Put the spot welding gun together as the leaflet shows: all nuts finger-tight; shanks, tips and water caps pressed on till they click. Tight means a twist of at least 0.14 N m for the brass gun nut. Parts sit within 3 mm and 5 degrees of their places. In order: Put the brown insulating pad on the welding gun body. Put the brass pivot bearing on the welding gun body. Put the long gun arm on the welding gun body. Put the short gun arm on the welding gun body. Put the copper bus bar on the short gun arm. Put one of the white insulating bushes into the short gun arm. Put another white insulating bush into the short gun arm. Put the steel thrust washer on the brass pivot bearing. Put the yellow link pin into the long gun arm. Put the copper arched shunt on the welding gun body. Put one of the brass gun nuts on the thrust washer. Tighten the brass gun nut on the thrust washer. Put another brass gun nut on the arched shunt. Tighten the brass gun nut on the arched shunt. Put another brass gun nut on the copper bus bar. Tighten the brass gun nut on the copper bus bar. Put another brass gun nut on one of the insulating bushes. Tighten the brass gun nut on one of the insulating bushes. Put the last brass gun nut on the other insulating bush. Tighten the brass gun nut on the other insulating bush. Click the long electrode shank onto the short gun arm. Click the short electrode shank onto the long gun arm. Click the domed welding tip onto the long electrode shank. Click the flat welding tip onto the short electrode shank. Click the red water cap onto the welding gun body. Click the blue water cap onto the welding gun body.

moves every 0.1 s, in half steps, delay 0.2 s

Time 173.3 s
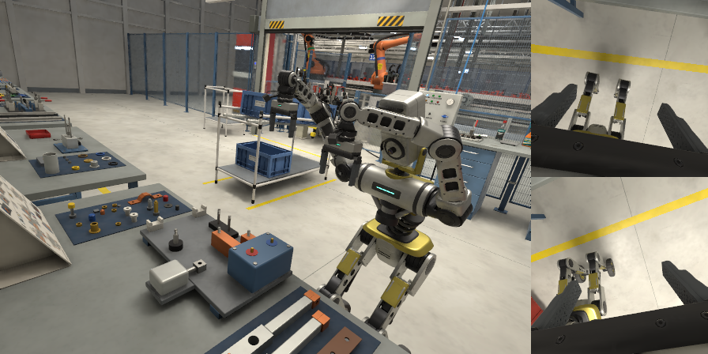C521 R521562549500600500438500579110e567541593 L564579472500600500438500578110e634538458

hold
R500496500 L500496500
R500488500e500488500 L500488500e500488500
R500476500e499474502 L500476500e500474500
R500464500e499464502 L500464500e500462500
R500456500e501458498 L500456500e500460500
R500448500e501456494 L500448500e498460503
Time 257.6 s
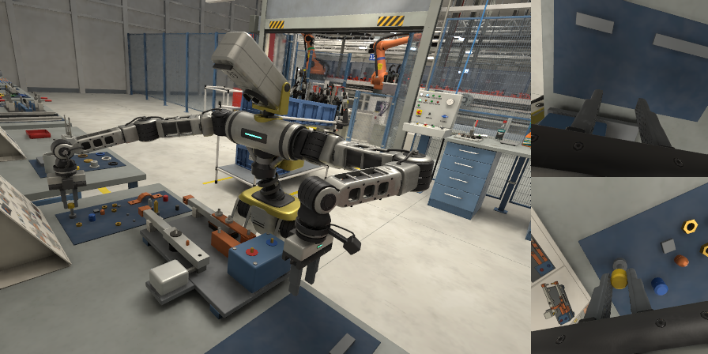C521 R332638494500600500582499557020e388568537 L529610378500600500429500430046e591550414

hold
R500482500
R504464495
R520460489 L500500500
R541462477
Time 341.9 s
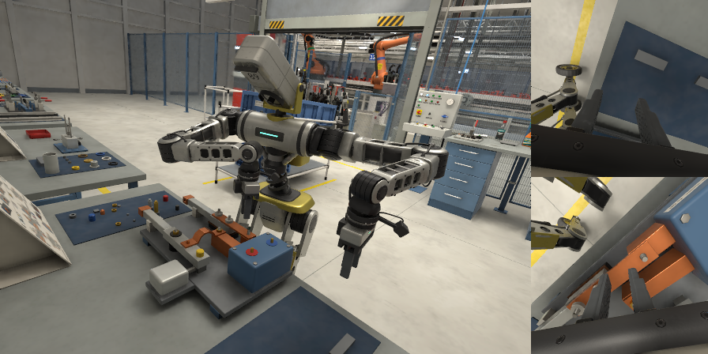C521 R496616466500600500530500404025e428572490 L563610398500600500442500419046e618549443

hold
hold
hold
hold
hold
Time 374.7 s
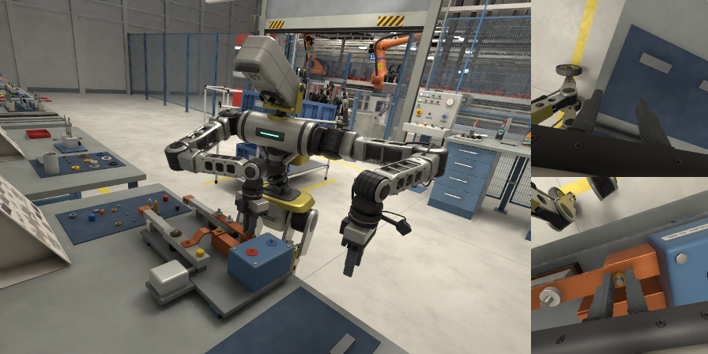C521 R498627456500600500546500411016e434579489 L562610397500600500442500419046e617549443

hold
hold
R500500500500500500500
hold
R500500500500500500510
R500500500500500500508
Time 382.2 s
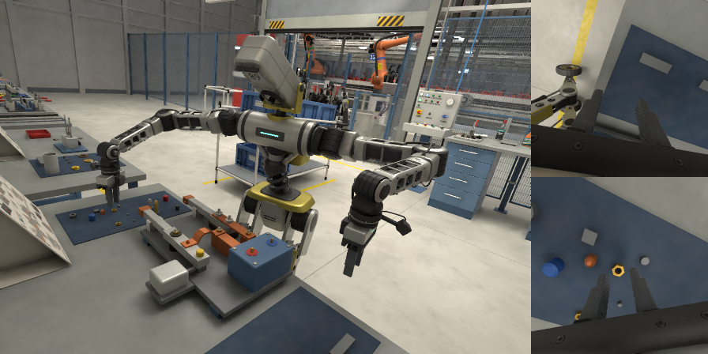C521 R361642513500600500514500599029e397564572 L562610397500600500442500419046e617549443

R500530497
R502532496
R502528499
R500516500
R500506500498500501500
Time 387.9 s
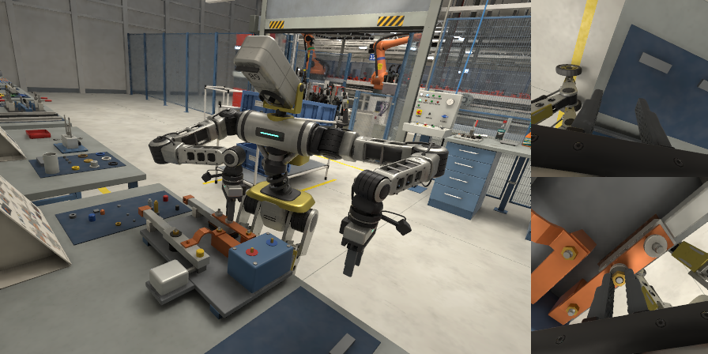C521 R480624473500600500492500600016e416579504 L562610397500600500442500419046e617549443

R502500499500612500500
R502500499499614498500e498498501
R502500499499614498500
R502500499500612500500e501508502
R502500499500612500500e499494498
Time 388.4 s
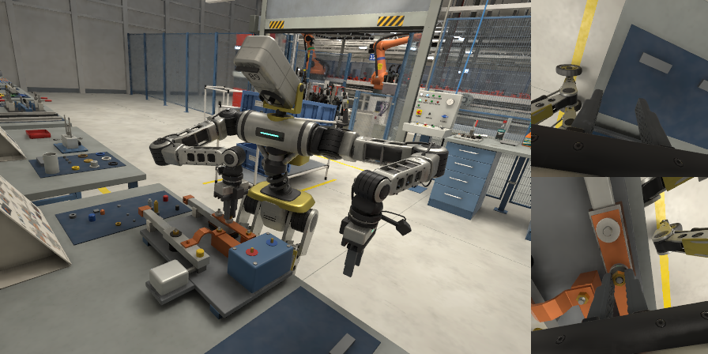C521 R480624473500600500584500554016e415579504 L562610397500600500442500419046e617549443

R502500499500612500500
R500500500500612500500e501506502
R500500500500614500500e497496500
R500500500500614500500e499492498
R500500500500612500500
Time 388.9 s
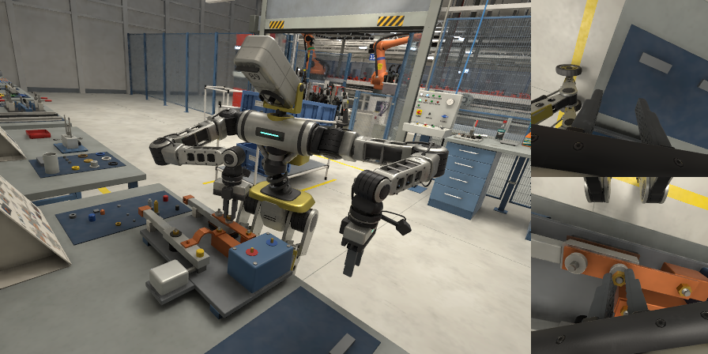C521 R480624473500600500587500451016e415578504 L562610397500600500442500419046e617549443

R500500500500604500500
R500500500500564500500
R500500500500522500500
hold
hold
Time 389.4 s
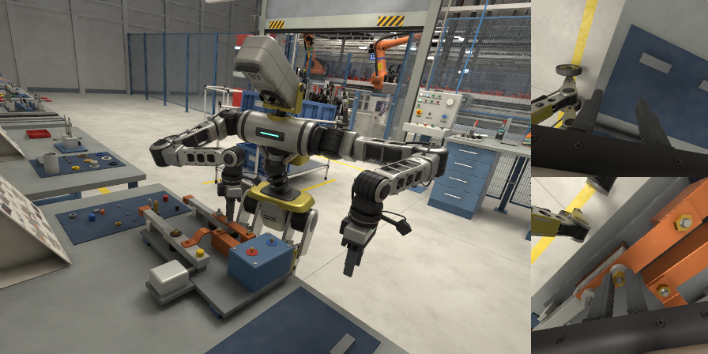C521 R480624473501600500523500403016e416581504 L562610397500600500442500419046e617549443

R502498499500468500510
R503498500500434500508
R501498502500408500500
R500500500500392500500
R499500498500384500500
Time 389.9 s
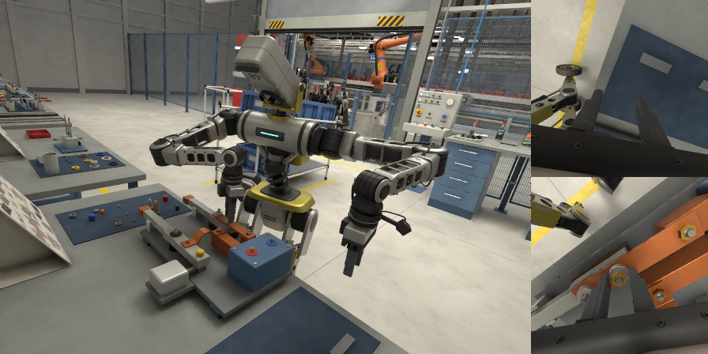C521 R480624473500600500554500416024e415578503 L562610397500600500442500419046e617549443

R500500500500382500500
R498500501500384500500
R500500500499384498500
R500500500500382500500
R500500500500382500500
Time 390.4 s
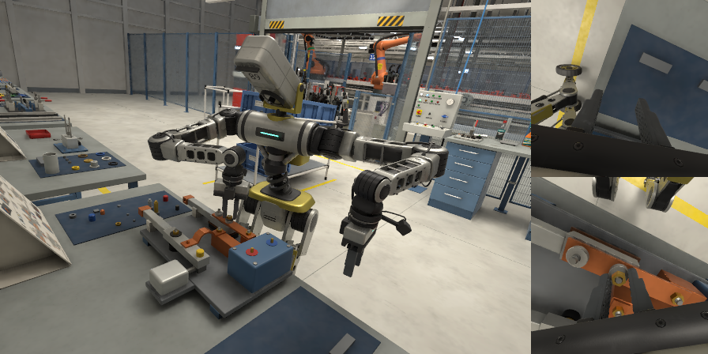C521 R480624473500600500598500522024e414573502 L562610397500600500442500419046e617549443

R500500500500384500500
R500500500500384500500
R500500500500382500500
R500498500500382500500
R500500500502384499500
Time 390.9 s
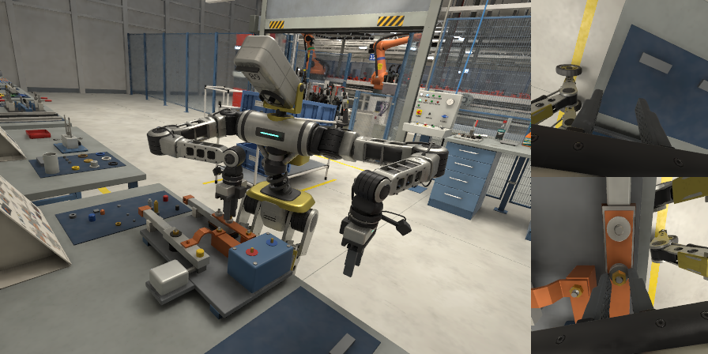C521 R480624473500600500522500597024e414568501 L562610397500600500442500419046e617549443

R500500500502384499500
R500500500500382500500
R500500500500382500500
R500500500500384500500
R500500500500384500500
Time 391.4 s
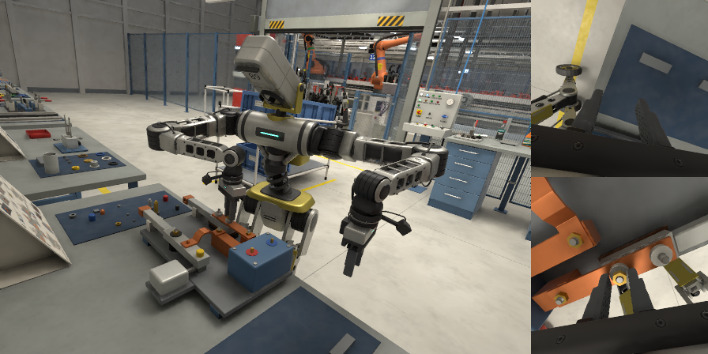C521 R480624473500600500429500570024e414564501 L562610397500600500442500419046e617549443

R500500500500382500500e502480496
R500500500500382500500
R500500500500384500500
R500500500500396500489
R500500500500464500500
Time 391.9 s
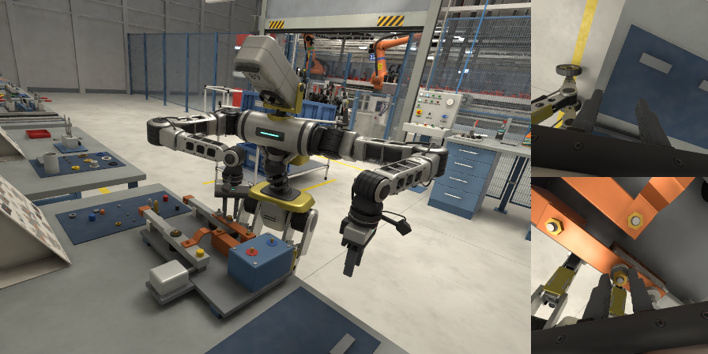C521 R480624473500600500406500467024e414560500 L562610397500600500442500419046e617549443

R500500500500540500500
R500500500500586500500
R500500500500608500494
R500500500500616500500
R500500500500618500500
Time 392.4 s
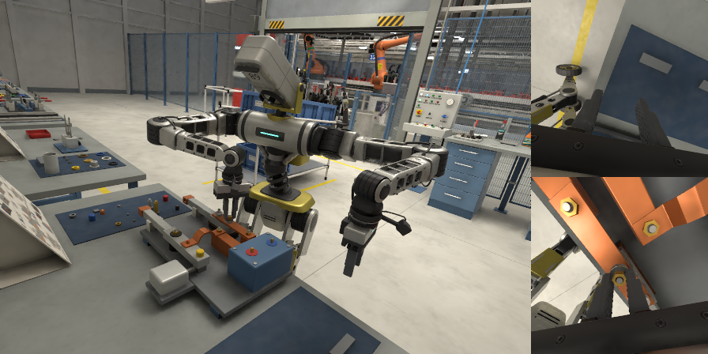C521 R480624473500600500402500479018e414561500 L562610397500600500442500419046e617549443

R500500500500618500500
R500500500500618500500
R500500500500618500500
R500500500500616500500e501510502
R500500500500616500500
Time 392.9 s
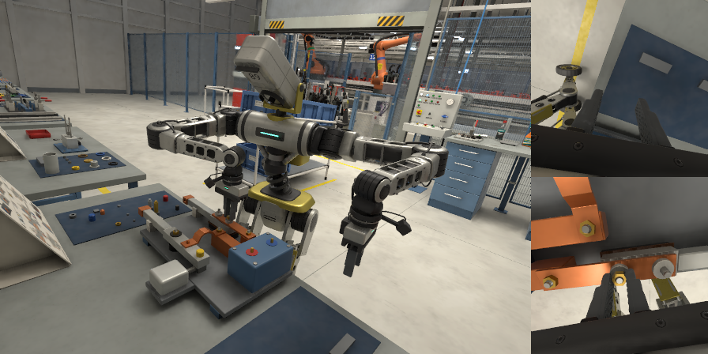C521 R480624473500600500439500580018e413565501 L562610397500600500442500419046e617549443

R500500500500618500500
R502500499500618500500
R502500499500618500500
R502500499500616500500
R500500500500616500500
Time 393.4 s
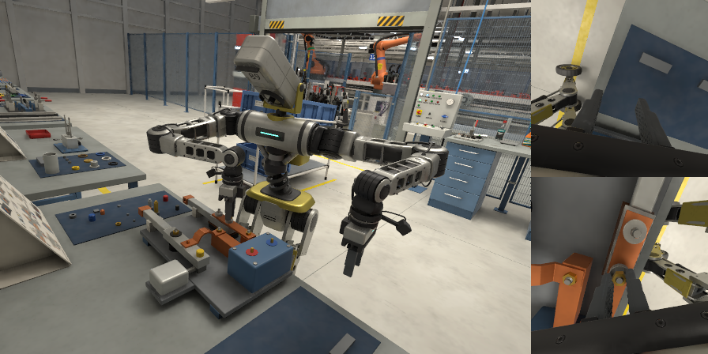C521 R480624473500600500555500583018e414569502 L562610397500600500442500419046e617549443

R500500500500618500500
R502500499498618501500
R502500499498616501500e503512500
R502500499500616500500
R500500500500618500500
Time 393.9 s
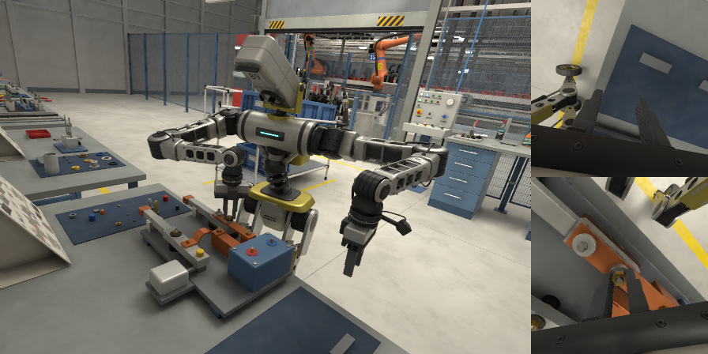C521 R480624473500600500600500497018e414574503 L562610397500600500442500419046e617549443

R500500500500618500500
R502500499500618500500
R502500499500608500500
R502500499500566500500
R500500500500524500500
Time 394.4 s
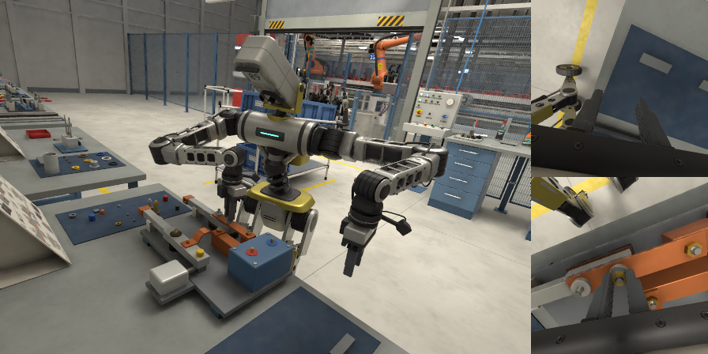C521 R480624473500600500541500409018e416580504 L562610397500600500442500419046e617549443

hold
hold
R502500499500468500510
R502500499500434500506
R500500500500410500500
